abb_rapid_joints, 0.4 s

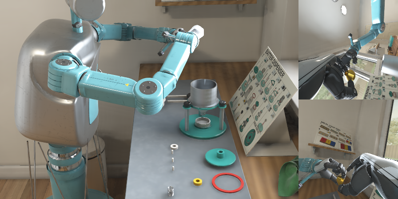R joints 92 20 -64 92 88 -36 25, 550 115 307, -11 73 -67, 64 57 52, 30, tips 15 16 124, 15 78 125, 6 44 74. L joints 64 64 -52 116 6 13 41, 561 137 283, 73 -60 -32, 13 59 -80, 16, tips 16 -24 107, 17 -65 107, 6 -45 66. Torso joints 201. Base. Camera 448 -1522 865, -4 89 -45, 100 3 -3
T_ROB_R: MoveAbsJ [92.4,20.4,-64.0,92.0,88.2,-35.6,24.8], vmax, fine, tool0;
T_ROB_R: g_MoveTo 30.2;
T_ROB_R: Set_thumb [15.0,15.7,124.3];
T_ROB_R: Set_index [15.3,78.3,125.1];
T_ROB_R: Set_middle [6.0,43.5,74.2];
T_ROB_L: MoveAbsJ [63.7,64.1,-51.8,116.5,5.9,13.4,41.3], vmax, fine, tool0;
T_ROB_L: g_MoveTo 15.8;
T_ROB_L: Set_thumb [16.1,-24.2,106.7];
T_ROB_L: Set_index [17.5,-65.4,107.4];
T_ROB_L: Set_middle [6.5,-44.5,66.1];
Set_torso [200.8];
Set_base [0.0,0.0,0.0];

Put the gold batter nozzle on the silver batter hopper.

T_ROB_R: MoveAbsJ [90.8,18.1,-65.7,90.9,85.0,-33.6,25.3], vmax, fine, tool0;
T_ROB_R: g_MoveTo 30.0;
T_ROB_R: Set_thumb [15.0,15.6,124.3];
T_ROB_R: Set_index [15.3,78.5,125.1];
T_ROB_R: Set_middle [5.9,42.8,74.2];
T_ROB_L: MoveAbsJ [63.8,64.2,-51.8,116.5,5.9,13.4,41.4], vmax, fine, tool0;
T_ROB_L: g_MoveTo 13.4;
T_ROB_L: Set_thumb [15.8,-25.1,106.0];
T_ROB_L: Set_index [17.7,-63.0,106.5];
T_ROB_L: Set_middle [6.5,-44.5,66.2];
Set_base [-0.2,0.0,0.0];
